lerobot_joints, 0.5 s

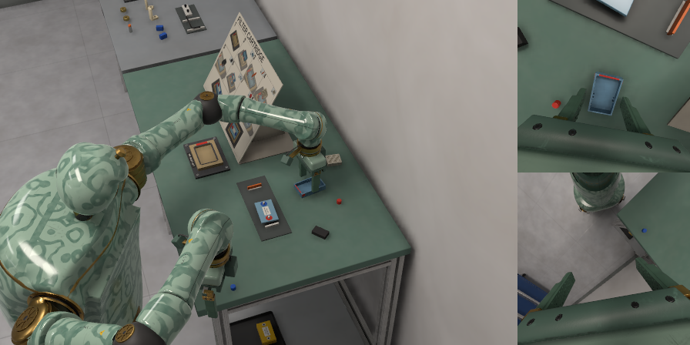R joints 132 21 -95 107 -95 106 -129, 410 -40 207, 0 0 -100, 0 100 0, 110. L joints 100 68 -90 77 124 -107 81, 529 500 38, 0 0 -100, -61 79 0, 62. Torso joints 244. Base. Camera 739 -895 1461, -18 69 -70, 98 21 -5
{"right_j1.pos": 132.5, "right_j2.pos": 20.6, "right_j3.pos": -95.1, "right_j4.pos": 106.8, "right_j5.pos": -94.7, "right_j6.pos": 106.2, "right_j7.pos": -129.3, "right_grip.pos": 100, "left_j1.pos": 100.0, "left_j2.pos": 67.7, "left_j3.pos": -90.1, "left_j4.pos": 77.3, "left_j5.pos": 123.7, "left_j6.pos": -106.8, "left_j7.pos": 81.5, "left_grip.pos": 56, "t1.pos": 244.1, "forward.pos": 0.0, "left.pos": 0.0, "turn_left.pos": 0.0}

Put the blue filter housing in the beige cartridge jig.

{"right_j1.pos": 132.7, "right_j2.pos": 20.6, "right_j3.pos": -95.0, "right_j4.pos": 106.8, "right_j5.pos": -94.6, "right_j6.pos": 106.4, "right_j7.pos": -129.4, "right_grip.pos": 100, "left_j1.pos": 100.1, "left_j2.pos": 67.3, "left_j3.pos": -93.2, "left_j4.pos": 76.3, "left_j5.pos": 122.4, "left_j6.pos": -102.5, "left_j7.pos": 78.8, "left_grip.pos": 56, "t1.pos": 242.9, "forward.pos": 0.2, "left.pos": 0.2, "turn_left.pos": 0.0}
